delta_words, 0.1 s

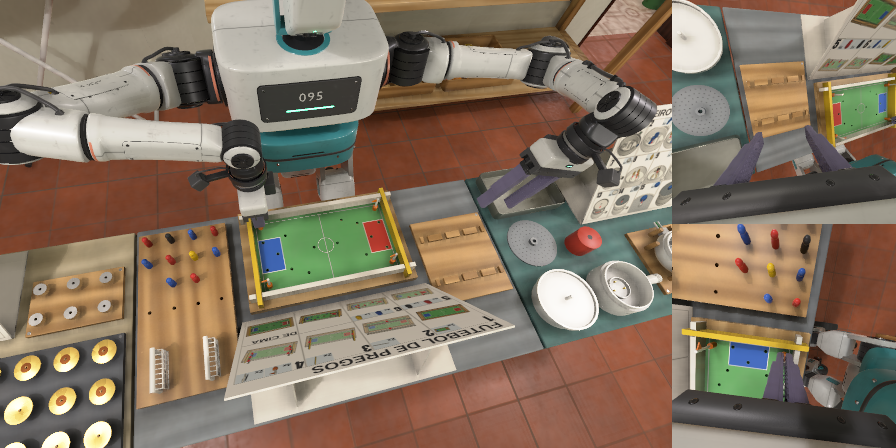R -116 701 364, -1 100 0, -23 0 97, 3. L 401 608 385, -33 94 -8, -92 -34 -22, 76. Base. Camera 747, 7 89 46, 100 -8 0

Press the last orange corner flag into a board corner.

R down 4 near 1 tipaway 0 close 3 L right 0
